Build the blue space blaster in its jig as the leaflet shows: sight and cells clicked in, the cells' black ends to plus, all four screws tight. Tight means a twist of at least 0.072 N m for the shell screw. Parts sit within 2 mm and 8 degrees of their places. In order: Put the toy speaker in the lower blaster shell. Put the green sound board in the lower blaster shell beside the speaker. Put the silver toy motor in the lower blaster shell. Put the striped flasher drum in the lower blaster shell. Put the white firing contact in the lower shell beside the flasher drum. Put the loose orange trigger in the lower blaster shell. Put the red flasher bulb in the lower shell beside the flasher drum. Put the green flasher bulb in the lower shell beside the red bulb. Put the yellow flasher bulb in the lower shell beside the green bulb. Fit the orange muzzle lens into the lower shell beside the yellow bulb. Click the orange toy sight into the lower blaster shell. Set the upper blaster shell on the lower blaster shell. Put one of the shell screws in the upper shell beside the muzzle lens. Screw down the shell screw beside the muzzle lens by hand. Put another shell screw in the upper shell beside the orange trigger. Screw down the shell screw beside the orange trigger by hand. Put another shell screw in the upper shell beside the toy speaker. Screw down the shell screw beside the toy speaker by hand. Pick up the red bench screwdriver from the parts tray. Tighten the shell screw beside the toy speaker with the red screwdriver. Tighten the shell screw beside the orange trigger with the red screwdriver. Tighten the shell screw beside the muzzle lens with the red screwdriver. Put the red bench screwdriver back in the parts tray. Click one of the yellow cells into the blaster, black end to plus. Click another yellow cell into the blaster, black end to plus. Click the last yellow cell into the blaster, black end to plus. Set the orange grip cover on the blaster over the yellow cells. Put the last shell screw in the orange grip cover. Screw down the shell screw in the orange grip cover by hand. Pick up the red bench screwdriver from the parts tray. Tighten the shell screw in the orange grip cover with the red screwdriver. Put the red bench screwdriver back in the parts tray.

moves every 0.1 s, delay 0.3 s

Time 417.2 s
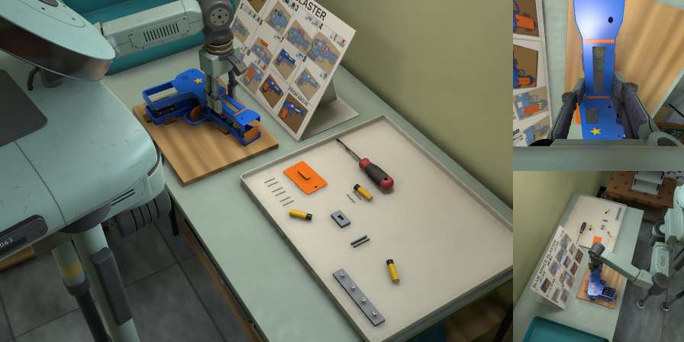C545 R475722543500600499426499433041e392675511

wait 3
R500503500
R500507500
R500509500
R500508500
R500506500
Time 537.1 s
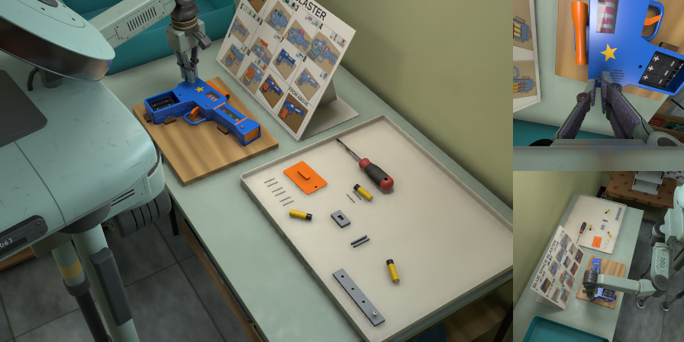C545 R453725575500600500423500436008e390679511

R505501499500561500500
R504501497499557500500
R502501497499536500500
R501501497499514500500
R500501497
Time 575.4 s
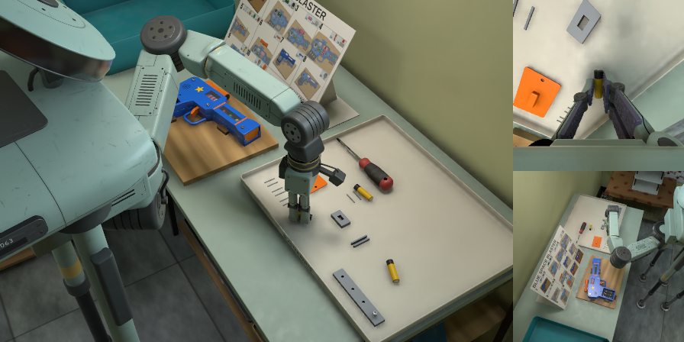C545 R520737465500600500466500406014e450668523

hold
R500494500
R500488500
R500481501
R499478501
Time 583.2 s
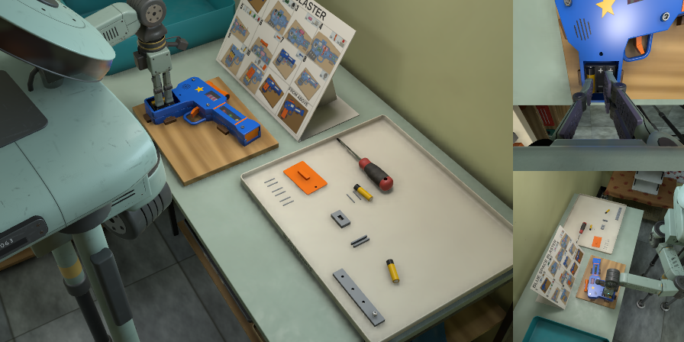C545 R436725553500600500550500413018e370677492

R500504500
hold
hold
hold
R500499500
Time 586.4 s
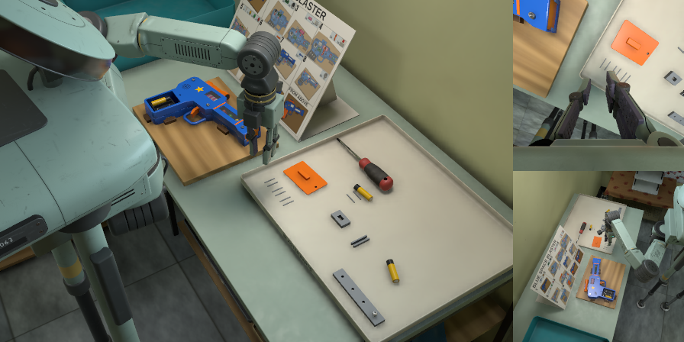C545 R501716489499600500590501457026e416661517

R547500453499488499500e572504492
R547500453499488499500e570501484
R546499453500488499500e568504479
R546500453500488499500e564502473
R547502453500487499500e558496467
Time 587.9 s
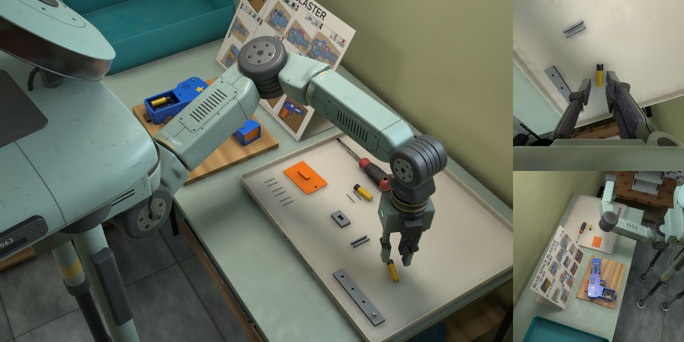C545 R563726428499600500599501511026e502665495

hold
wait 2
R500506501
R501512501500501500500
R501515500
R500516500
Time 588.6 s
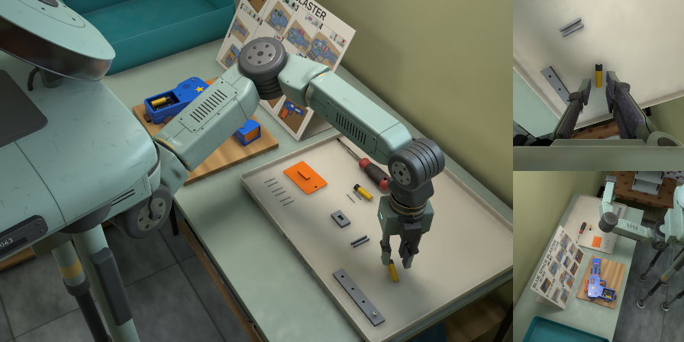C545 R563728428500600500599500511026e502665495

R499514500
R500512500
R500508500
R500504500
R500502500
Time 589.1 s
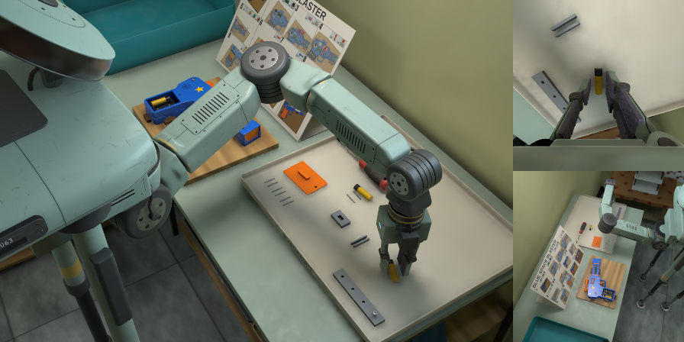C545 R563734428500600500600500510026e503668496

hold
hold
R500500500500500500474
hold
hold
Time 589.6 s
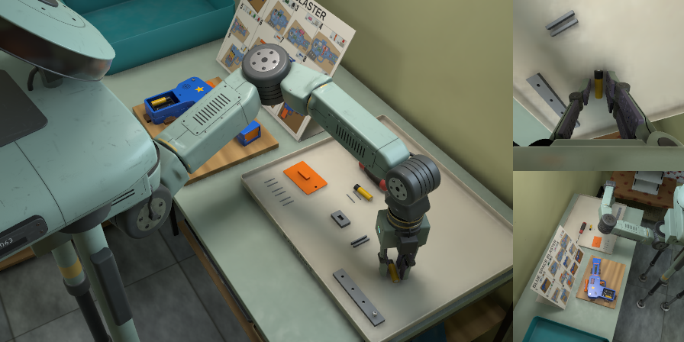C545 R563737428500600500600500510026e503670496

hold
hold
hold
hold
hold
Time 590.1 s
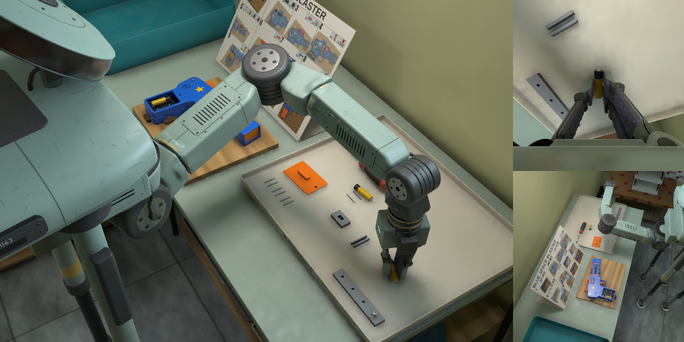C545 R563737428500600500600500510014e503670496

R500494500
R500488500
R500481500
R500478500
R500481500
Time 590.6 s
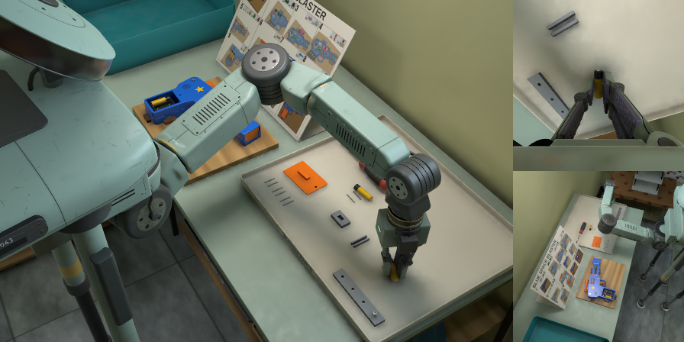C545 R563736428500600500600500510013e503669496

R500486500
R500494500
hold
R500500500
hold
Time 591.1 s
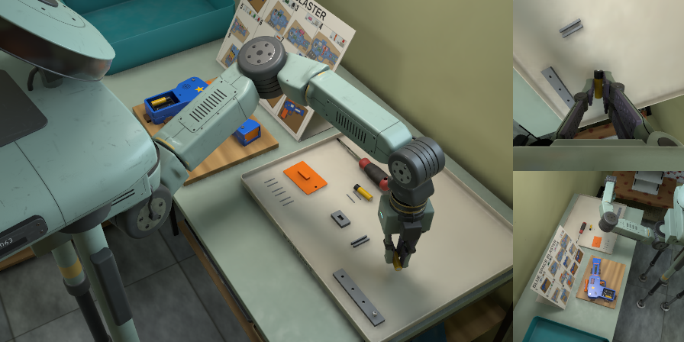C545 R563727428500600500600500510013e502665495

R500498500
R499491502
R495482506500501499500
R483475517500504498500
R471473529500508497500e465491528
R463480538500510496500e453497537
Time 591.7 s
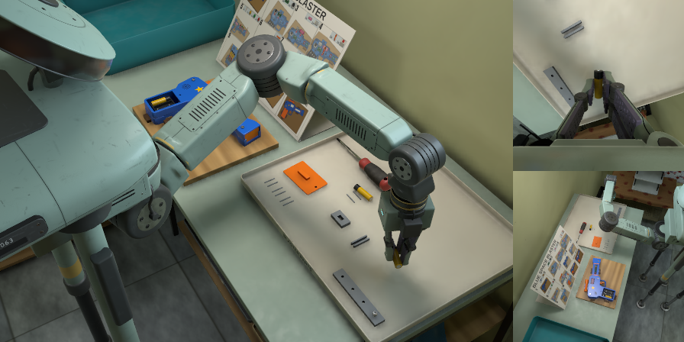C545 R563724429501600500600499510013e502664495

R458489544500511495500e444504541
R455496547500512495500e438511541
R454499547500513495500e434518538
R455500545499512496500
R455500546499512496500
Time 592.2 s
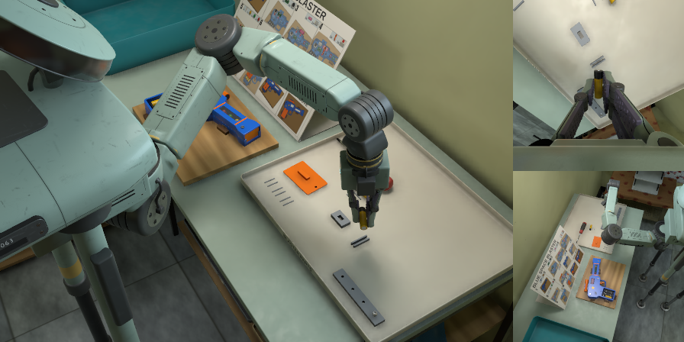C545 R545714446509600499599491494013e481661509

R454500546499512496500
R454501546498513495500e424541513
R454500546498513495500e427546505
R455500547498512495500
R455501545498512496500e430538488
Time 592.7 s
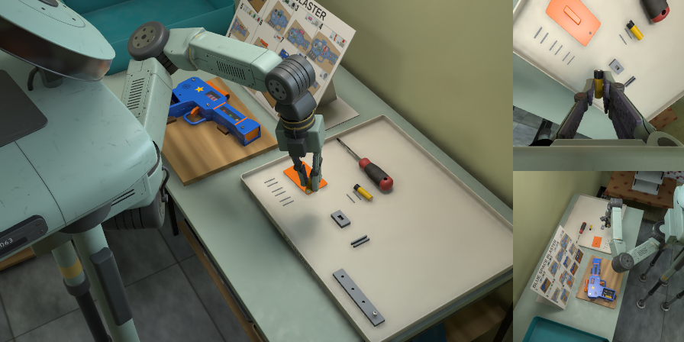C545 R524714467518598496595482475013e443673524

R455501545498512496500e432527480
R454500547497512496500e432515473
R454500547497512496500e440511470
R454500546497513496500e448505469
R455499545497513496500e456496470
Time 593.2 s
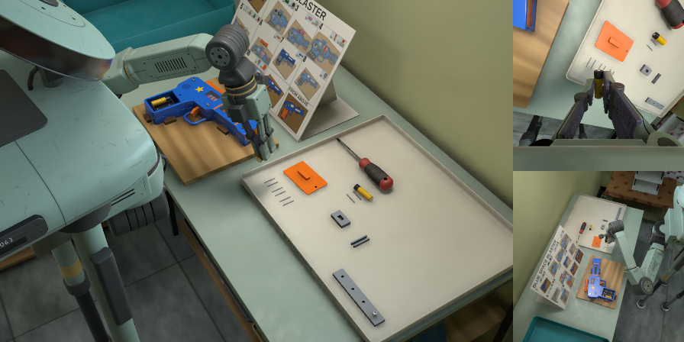C545 R497714493526595486583470454013e405694520

R455500546497512496500
R455500545496512496500
R455500545496512497500
R454500546496512497500
R455500546496512497500
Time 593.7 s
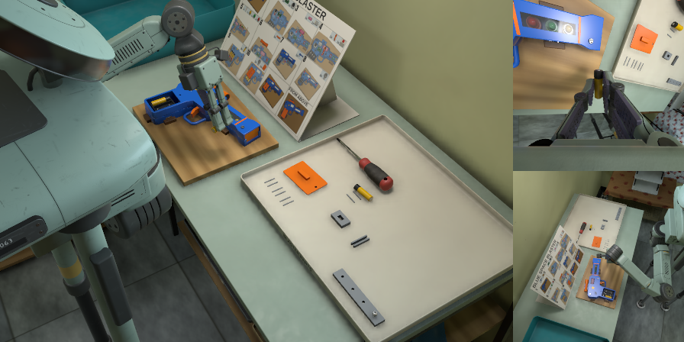C545 R472713516530592473568460439013e380698505

R457501545496512497500e486435486
R459504542496511498500e488388477
R460507537498508499500e502416486
R470513531499506498500e510474501
R482516521499505499500e508495506
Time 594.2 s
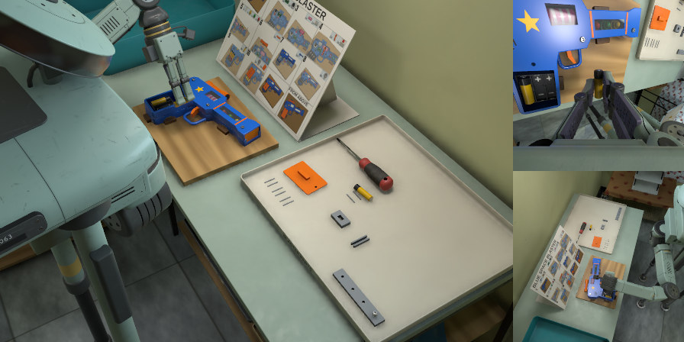C545 R449713539528586458550450430013e376694501

R491520509e505496504
R497517504e502497501
R500511501
hold
hold
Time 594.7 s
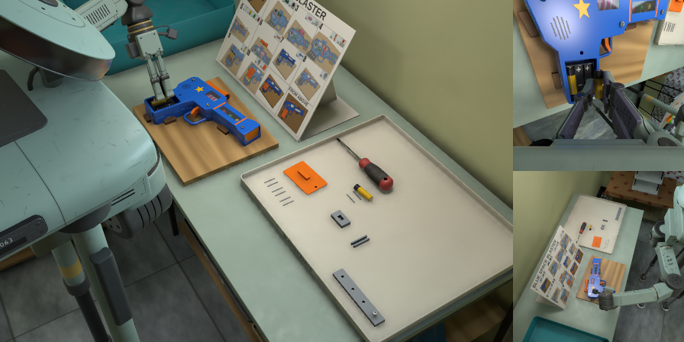C545 R437721550527585454543447427013e378673499

hold
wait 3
R500504501
R500507501
R500509501
R500508501
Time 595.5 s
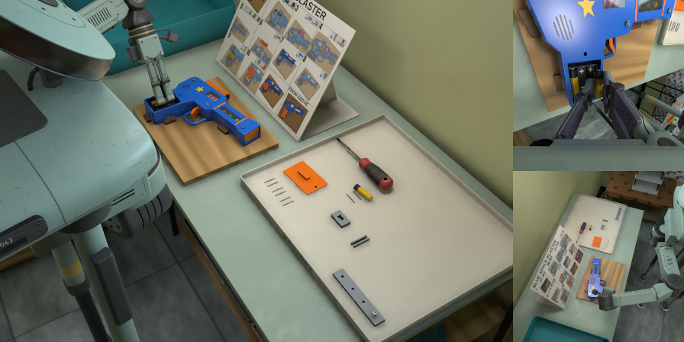C545 R437723550526585454543447427013e378673499

R500506501
R500504500500501499515
R499502500500501499504
R499501500500500500500
hold
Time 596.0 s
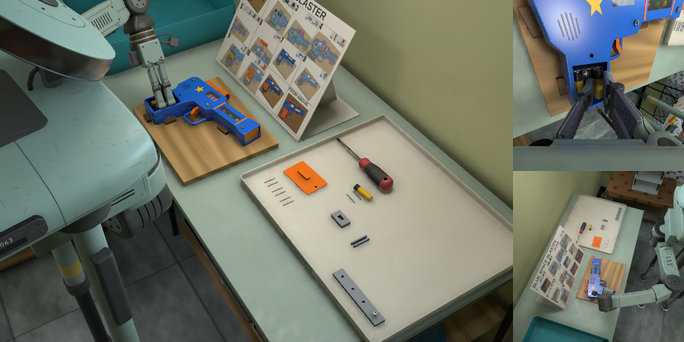C545 R437727551526585454543447427013e378676500

R500501499
hold
hold
R500498500503500502500
R500496500508500505500
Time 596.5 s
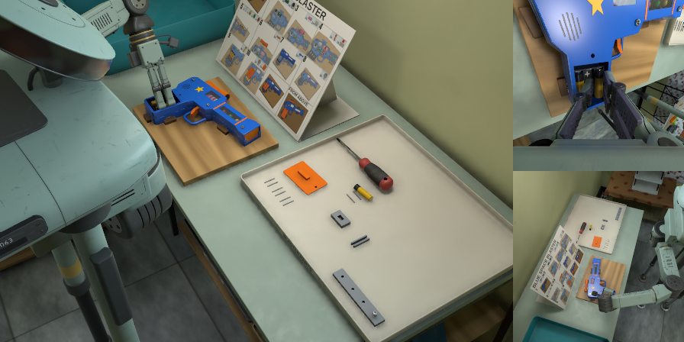C545 R437727551527585454542447427017e377676500

R500494500518500510500
R499494500526500514500
R499496500529500516500e488476475
R500498500526500514500e488492482
R500501501517500508500e491504491
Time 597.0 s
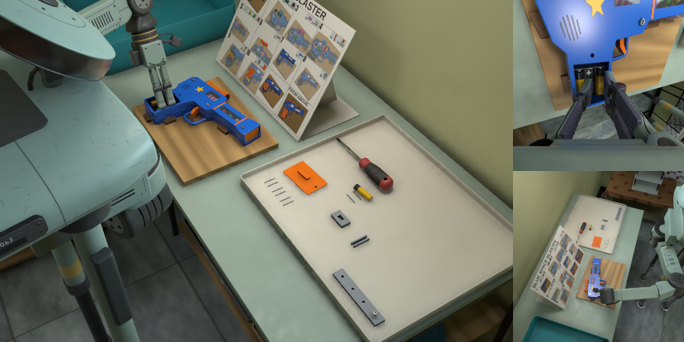C545 R437726551517594470547466419018e376671496

R500504500506500503500e495510499
R499506500
R500504500
R499504499
R498504499
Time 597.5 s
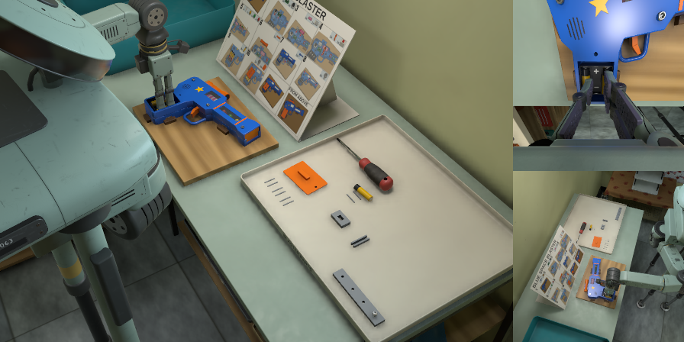C545 R437726551500600500550500413017e371667488

R499504500
R500504500
R501504501
R502504502
R502502501
R501500501
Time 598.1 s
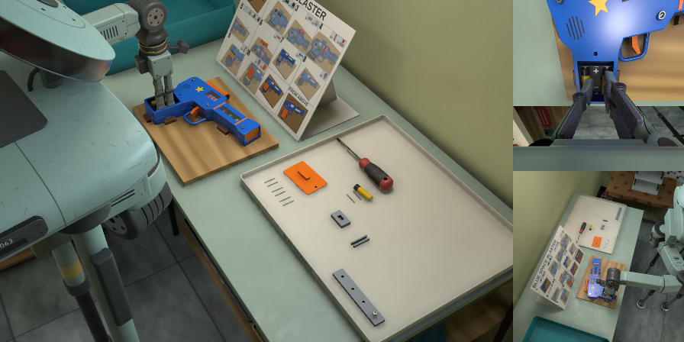C545 R436726551500600500550500413017e371667489

R500498500
R499496500
hold
R500501500
R500505500
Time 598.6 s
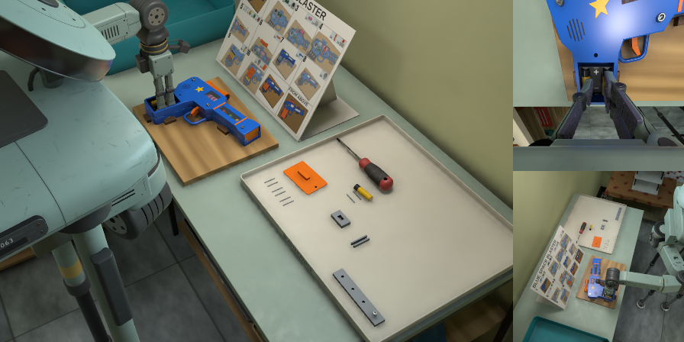C545 R437726551500600500550500413018e371667489

R500506500
R500505500
R500505500
hold
hold
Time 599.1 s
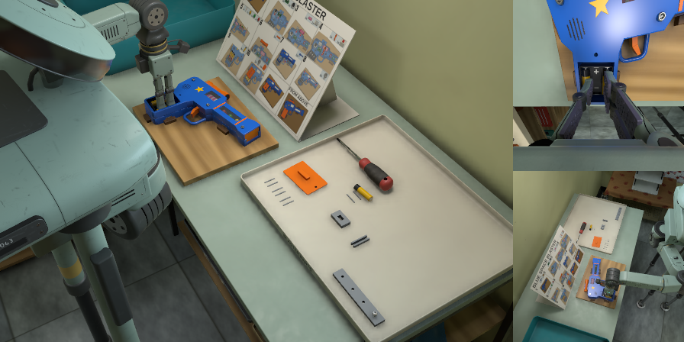C545 R437726551500600500550500413017e371667489

hold
R499505499
R498504499
hold
hold
R499504499
R500504500
R502504501
R503504501
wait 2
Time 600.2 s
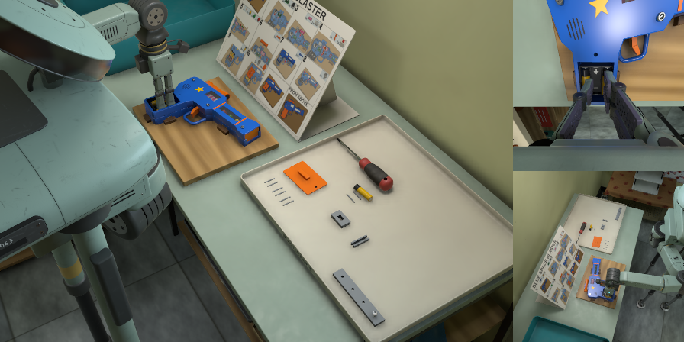C545 R437726551500600500550500413017e371667489

R501504500
R500504500
R499502500
R500500500
R500497500
R500496499
hold
R500501500
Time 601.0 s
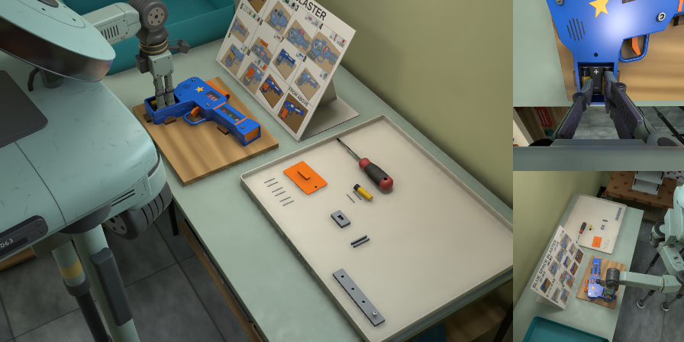C545 R437726551500600500550500413018e371667489

R500505501
R500506500
R500505500
R500505500
hold
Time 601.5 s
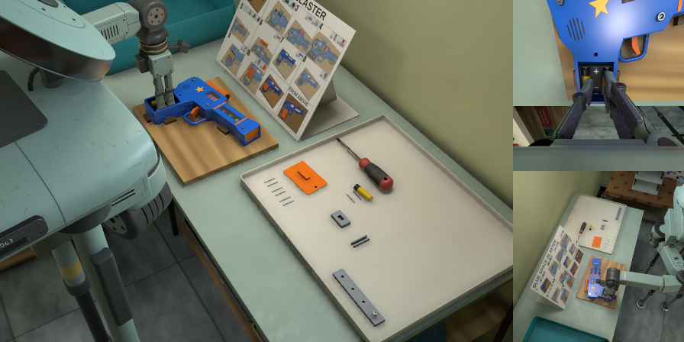C545 R437726551500600500550500413018e371667489

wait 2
R500500500
R500494500
R500484500
R500477500
R500480500
R500486500
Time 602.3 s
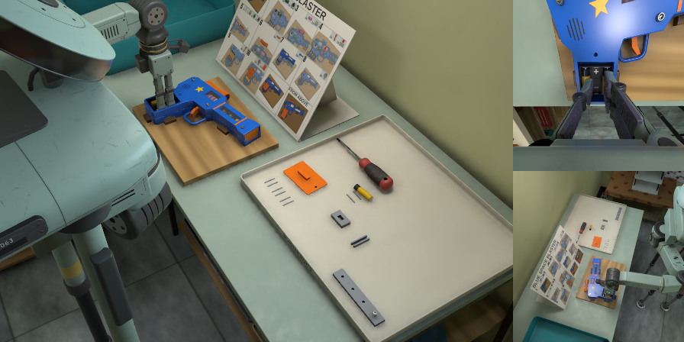C545 R437726551500600499550499413018e371667489

hold
R500498500
hold
hold
R508500495500497500508
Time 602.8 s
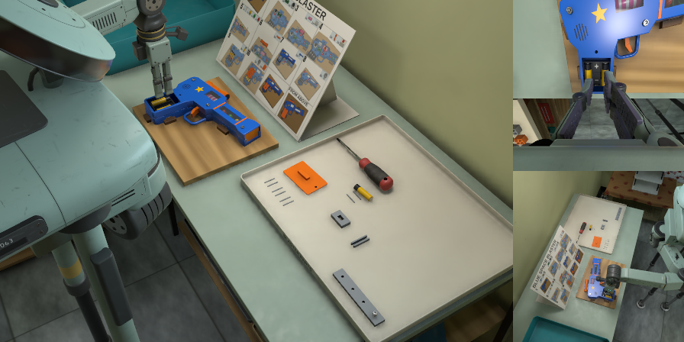C545 R437717551500600500550500413018e372663488

R519500489500492500500
R535500479500486500500e508501511
R546500472500481500500e513502516
R554500467500478500500e518506523
R557499465500477500500e525499524
R556499466500477499500e529501527
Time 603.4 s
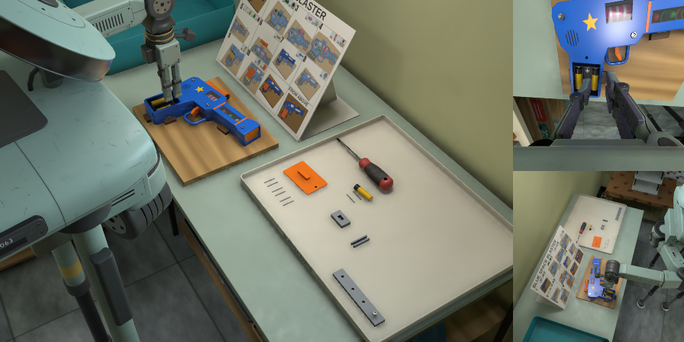C545 R444717547500600500559500419026e374662490

R557499465500476499500e534498527
R557500465499476499500e539501529
R556499465499476500500e544498527
R556499466500476499500e550502527
R557499465500476499500e553501524
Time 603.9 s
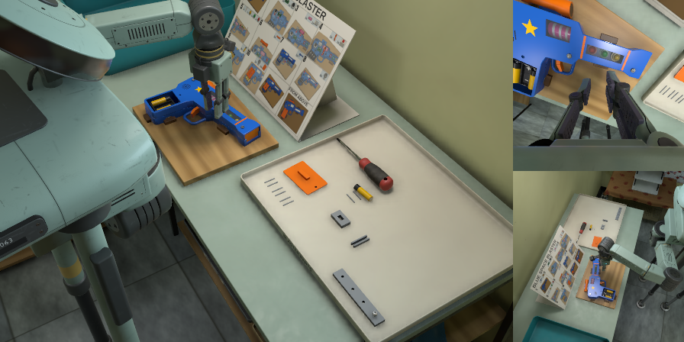C545 R474716529500600501587500450026e388662503

R557500465499477499500e558505523
R556500466499477499500e560502517
R556499466500476499500e562504513
R558499465500475499500e565498506
R556500466500476500500e565503502
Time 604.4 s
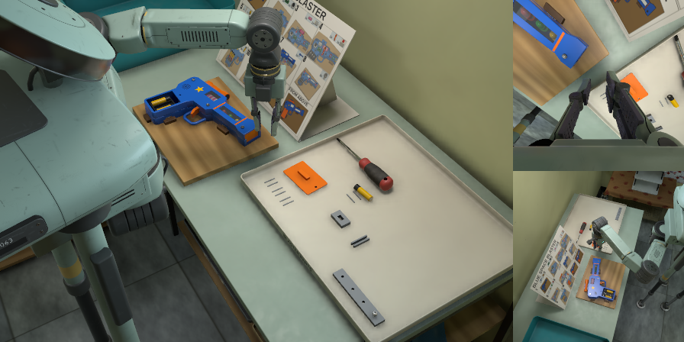C545 R501716513500600500599500487026e415662517

R556501465500477500500e565503497
R554506467500478499500e559501492
R550510470500479499500e553497487
R542517475500482499500e544501488
R532522481500486499500
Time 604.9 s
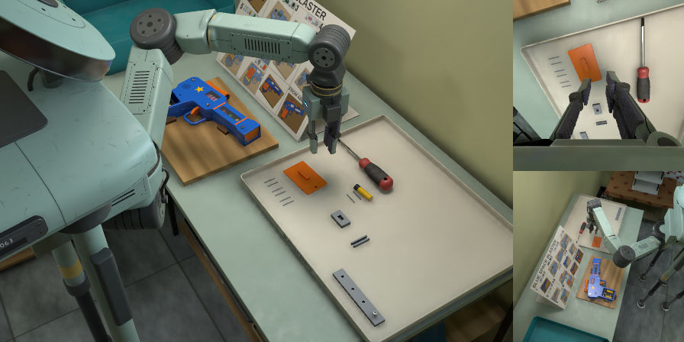C545 R535716494499600500594501534026e450663521

R519523489500492499500
R508519496500496499500
R502511500
R501504501
R500501501
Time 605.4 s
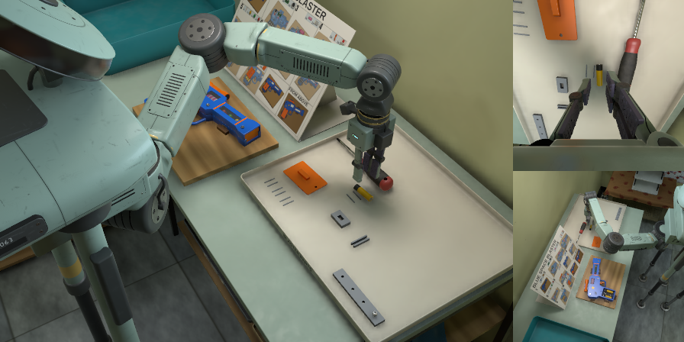C545 R555725482499600500581501559026e472664516

hold
hold
hold
hold
R499505500
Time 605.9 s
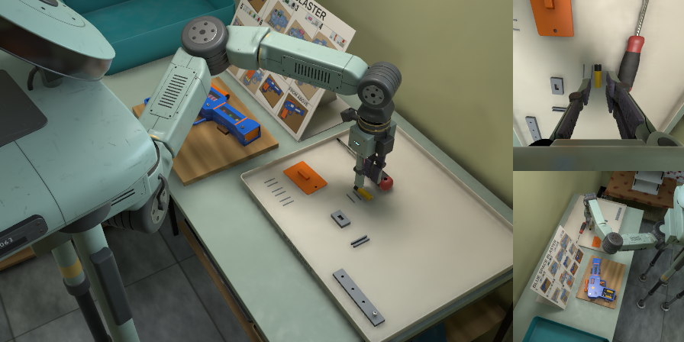C545 R555728482500600500580500560026e472666516

R499511499501499500500
R499515499
R500516500
R500514500
R500512500
R500508500
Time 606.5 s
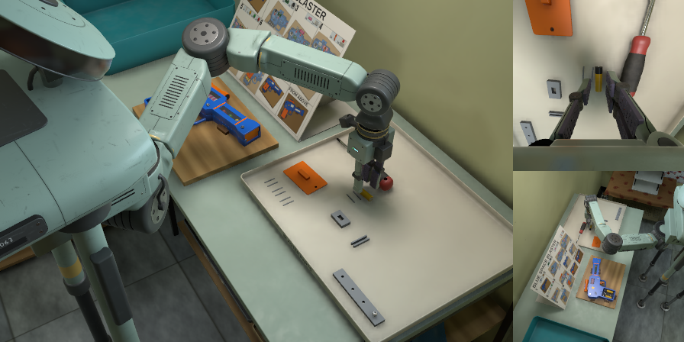C545 R555732481500600501580500561026e472667516

R500505500
hold
hold
R500500500500500500474
hold
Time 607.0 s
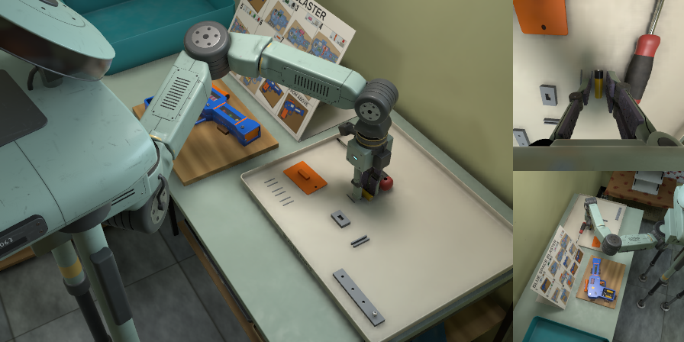C545 R555737481500600501580500560026e472669517

hold
hold
hold
hold
hold
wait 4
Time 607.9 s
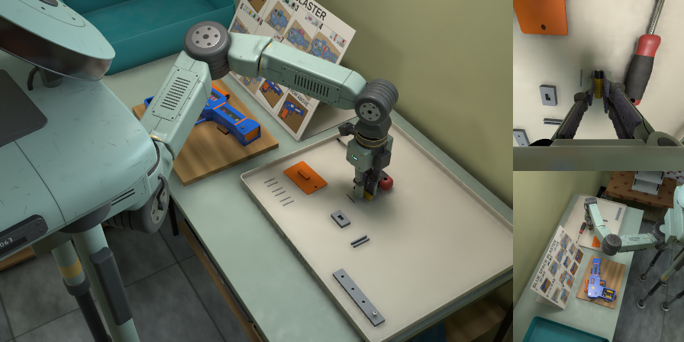C545 R555737481500600501580500560014e472669517

hold
R500494500
R500488500
R500481500
R500477500
R500481500
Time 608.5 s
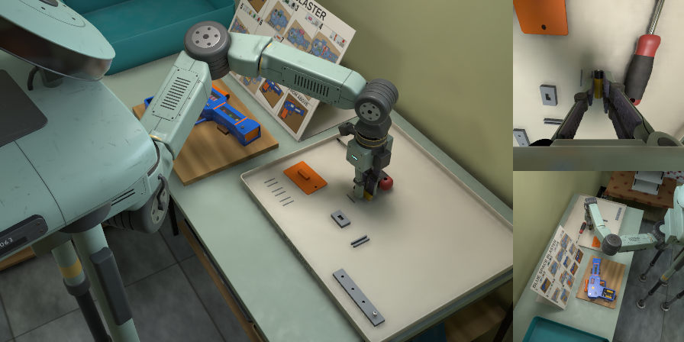C545 R555736481500600501580500560013e472669517

R500487500
R500494500
hold
hold
R498491501500501500500
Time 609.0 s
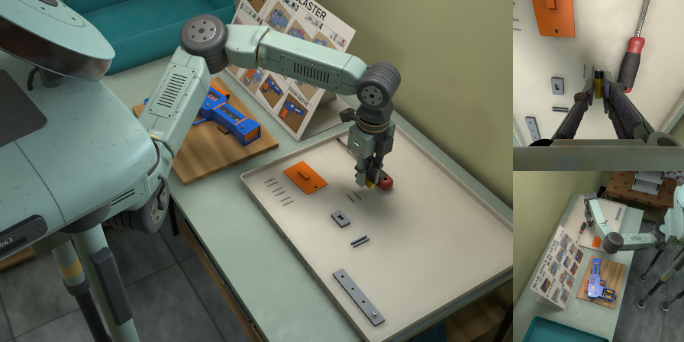C545 R555727481500600501580500560013e472664516

R494482504500503500500
R480474513500508500500e477494506
R465474522500514500500e461497512
R454481529500519500500
R448490532500522501500
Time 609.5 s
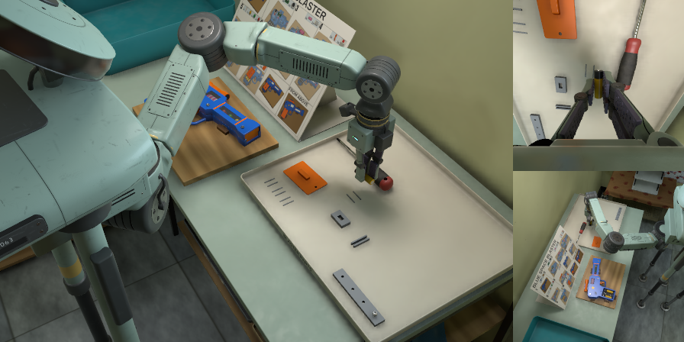C545 R554723482500600501581500559013e470662516

R445497533499523501500
R445499534499523501500
R445500535500523501500e442519505
R445501534500523501500e443521501
R444501535500523501500e440508492
